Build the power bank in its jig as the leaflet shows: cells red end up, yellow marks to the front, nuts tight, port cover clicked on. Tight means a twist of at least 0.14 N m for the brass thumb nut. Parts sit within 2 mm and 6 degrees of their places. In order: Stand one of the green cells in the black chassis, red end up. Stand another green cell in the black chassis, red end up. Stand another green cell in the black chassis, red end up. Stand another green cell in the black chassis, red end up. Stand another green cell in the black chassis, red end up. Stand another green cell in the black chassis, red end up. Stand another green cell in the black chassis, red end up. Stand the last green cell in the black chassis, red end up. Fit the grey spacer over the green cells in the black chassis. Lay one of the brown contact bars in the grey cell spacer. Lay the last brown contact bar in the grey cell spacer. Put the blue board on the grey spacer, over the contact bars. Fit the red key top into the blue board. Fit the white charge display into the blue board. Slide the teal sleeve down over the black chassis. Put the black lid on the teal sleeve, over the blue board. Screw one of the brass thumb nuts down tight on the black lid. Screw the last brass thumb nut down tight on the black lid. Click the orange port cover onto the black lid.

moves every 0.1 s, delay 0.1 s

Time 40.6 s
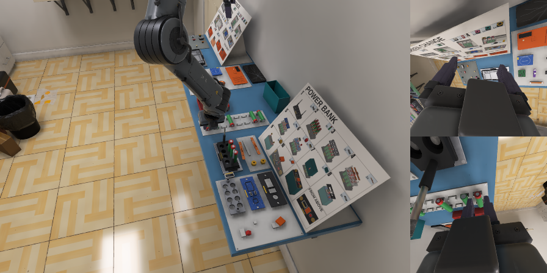C547 R503690442490589544402500478024e477566384 L533629597514593533477535409094e436576596

R501518500
R502515499
R500508500
R499503500
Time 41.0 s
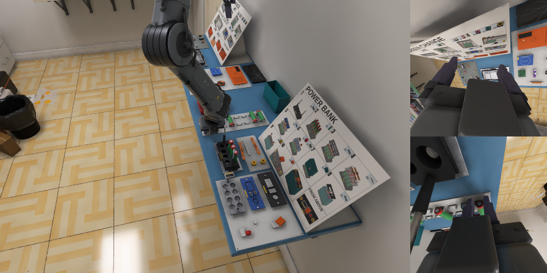C547 R503696442490589544402500478024e479569388 L533629597514593533477535409094e436576596

hold
R501500500
R501500500500500500475
hold
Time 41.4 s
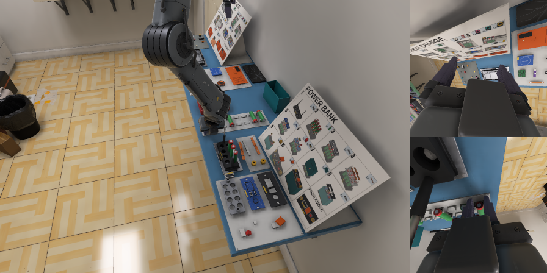C547 R503696442490589544402500478024e479569388 L533629597514593533477535409094e436576596

hold
hold
hold
hold
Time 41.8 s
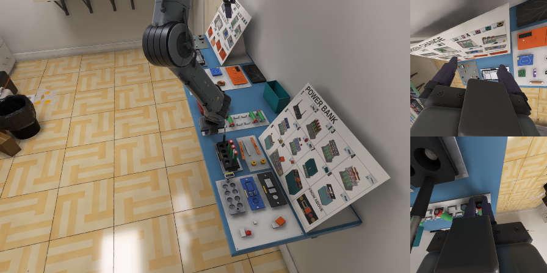C547 R503696442490589544402500478017e479570388 L533629597514593533477535409094e436576596

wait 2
R500495500
R500490500499499499500
R500483499497498496500
R498475499495496491500
